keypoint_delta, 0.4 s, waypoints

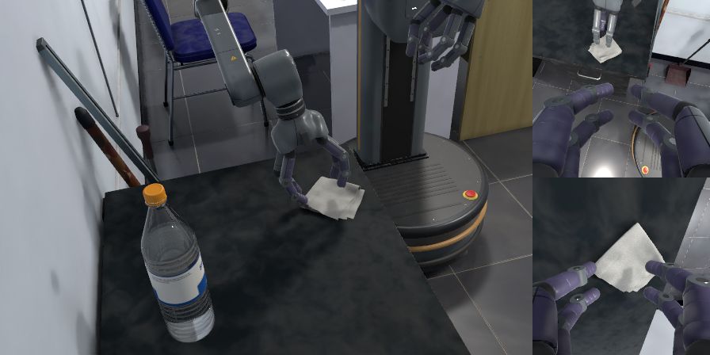R 39 764 935, 25 96 -13, 93 -20 29, 69, tips 22 -44 176, 22 44 176, -22 44 176, -22 -44 176. L 291 577 1119, -53 82 -23, -40 0 92, 23, tips 22 21 176, 22 -21 176, -22 -21 176, -22 21 176. Camera 817, -6 62 79, 100 10 0

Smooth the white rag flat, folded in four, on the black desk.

R511513493496500496504499499t500500500i500500500m500500500r500500500 L501500500501500495498500504t500500500i500500500m500500500r500500500
